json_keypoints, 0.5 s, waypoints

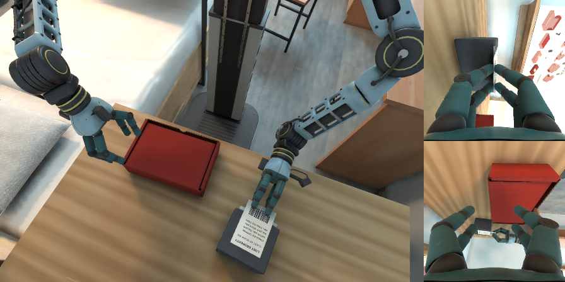R 565 -95 169, 5 47 -88, -100 -2 -7, 63, tips 19 -40 131, 19 40 131, -19 40 131, -19 -40 131. L 565 269 76, 99 -12 -9, 9 -1 100, 0, tips 19 7 132, 19 -7 132, -19 -6 132, -19 8 132. Base. Camera 742 174 699, -44 -12 -89, -34 94 4
{"right": {"points": [558.8, -151.6, 274.5, 606.9, -93.8, 172.0, 523.7, -95.5, 166.0], "thumb": [18.7, -39.9, 130.9], "index": [18.6, 39.8, 131.2], "middle": [-18.6, 39.8, 131.1], "ring": [-18.6, -39.8, 131.4]}, "left": {"points": [446.4, 283.6, 86.8, 565.9, 268.8, 86.1, 564.1, 268.9, 66.2], "thumb": [18.7, 6.6, 132.1], "index": [18.6, -7.2, 132.3], "middle": [-18.6, -6.5, 132.0], "ring": [-18.6, 7.8, 131.7]}, "base": [0.0, 0.0, 0.000]}

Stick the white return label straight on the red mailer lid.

{"right": {"points": [559.1, -151.5, 274.3, 607.3, -93.8, 171.9, 523.7, -95.4, 165.9], "thumb": [18.7, -40.0, 131.7], "index": [18.6, 40.1, 131.2], "middle": [-18.6, 40.0, 131.1], "ring": [-18.6, -40.0, 131.6]}, "left": {"points": [447.1, 283.5, 86.7, 566.6, 268.6, 86.0, 564.8, 268.8, 66.0], "thumb": [18.7, -15.7, 117.0], "index": [18.6, 27.2, 106.8], "middle": [-18.6, 27.3, 106.8], "ring": [-18.6, -24.3, 108.5]}, "base": [0.1, 0.0, 0.000]}
